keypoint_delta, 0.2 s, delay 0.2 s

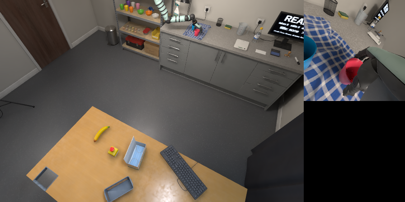R 659 1315 2244, 0 100 0, 99 0 -16, 91, tips 14 -6 124, 25 100 125, 5 100 125, -15 99 122, -38 94 107. Base. Camera 1442, 0 80 59, 100 0 0

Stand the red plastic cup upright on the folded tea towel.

R500480500496500501504500499t501499500i500501500m500501500r500502500l499504498 B500500500
